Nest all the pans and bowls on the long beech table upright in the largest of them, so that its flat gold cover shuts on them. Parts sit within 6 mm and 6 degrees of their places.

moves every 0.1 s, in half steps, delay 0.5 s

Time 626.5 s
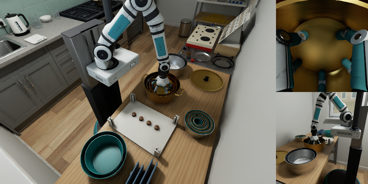C547 R539703438500600500573500568096t500444647i554482647m533545647r467546647l446482647e503545440

Rt500489500i510497500m506509500r494509500l490496500
Rt500489500i511496500m507509500r493510500l489496500
Rt500489499i511496499m507509499r492511499l488496499
Rt500489499i516494499m510513498r489515498l483494498
Rt500486500i521492498m514518498r486519497l478492498
Rt500482499i528490496m518523496r482524495l472490495
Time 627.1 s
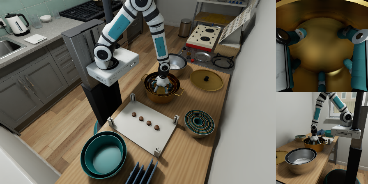C547 R540703438500600500573500568109t500437647i559481647m537550647r463550647l441481647e503545440

Rt500474496i533488492m521527492r479528491l466488492
Rt500475495i535488489m522529489r478530488l465488488
Rt500484498i536488487m523530487r477532486l463487486
Rt500484496m523531485r476532484l463488484
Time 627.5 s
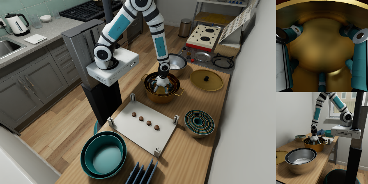C547 R539703438500600500573500568120t500430647i564480648m539555648r461555649l436480648e503545440

Rt500476492i536488484
Rt500470489i537486482l463486483
hold
Rt500471489m524531482r476532481
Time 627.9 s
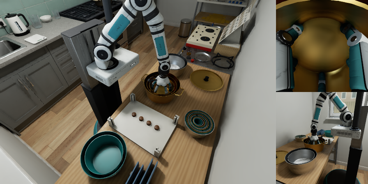C547 R540703438500600500573501568125t500429651i567478653m541557652r459557653l433478653e503545440

Rt500471489i538488482m524533482
Rt500471489r476534481l464488483
hold
hold
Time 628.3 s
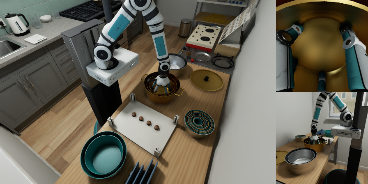C547 R540702438500600500573500568124t500429650i566478655m541556655r459556655l433478654e502545440

R496496499
R496484499
R496468499
R496458499
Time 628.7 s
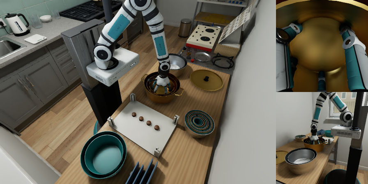C547 R540702438500600500573500568125t500427648i566477655m541556654r459556655l433478654e502545440

R498458500
R498468500
R498482500
hold
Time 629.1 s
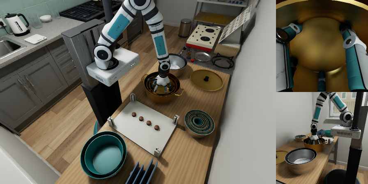C547 R540700438500600500573500568125t500427648i567477654m541556654r459556655l433478654e501544440

hold
R498474500
R496448497
R497420495
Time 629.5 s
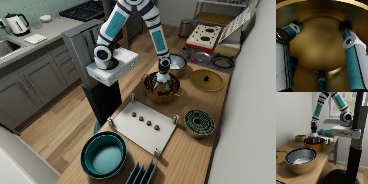C547 R540693438500600500573500568125t500427648i567477654m541556654r459556655l433478654e495539441

R498408486
R505418456
R508440424
R511466403
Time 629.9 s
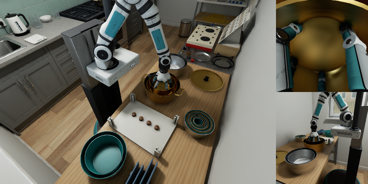C547 R540690438500600500573500568125t500427648i567477654m541556654r459556655l433478654e493538441

R513486393
R513498391
R513500391
R513498391
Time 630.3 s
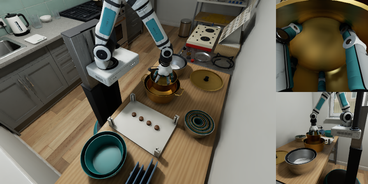C547 R540673432500600500573500568125t500427648i567477654m541556654r459556655l433478654e478530440

R511498390
R511498390
R511498390
R511498390
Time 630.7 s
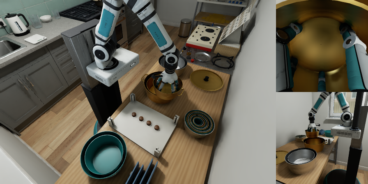C547 R544670409500600501573500568125t500427648i567477654m541556654r459556655l433478654e479531433

R511498390
R513498391
R513498391
R511498390
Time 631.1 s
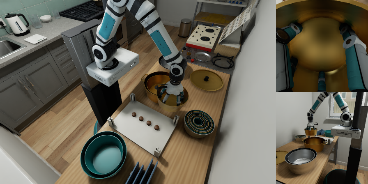C547 R547670385500600501573500568125t500427648i567477654m541556654r459556655l432478654e483535423

R511498392
R513496393
R513496393
R511498392
